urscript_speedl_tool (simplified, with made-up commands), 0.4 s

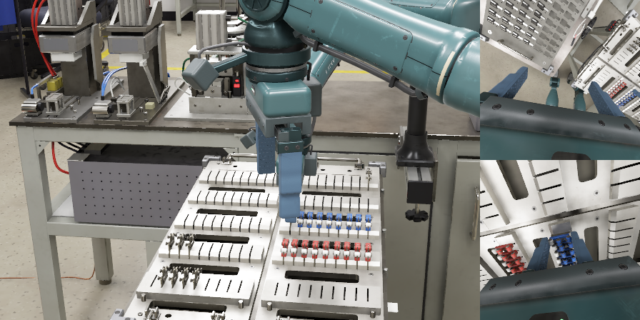R 83 590 1239, 0 100 0, 16 0 99, 39. L 33 314 730, 0 100 0, -16 0 99, 110. Base. Camera 1432, -1 37 93, 100 2 0

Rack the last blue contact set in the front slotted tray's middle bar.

right: speedl(in_tool([0.005, 0.000, 0.018, 0.00, 0.01, 0.00]), a=5)
right: rq_move(139)
left: speedl(in_tool([0.000, 0.000, 0.000, 0.00, 0.00, 0.00]), a=5)
left: rq_move(0)
set_base([0.000, 0.000, 0.000])
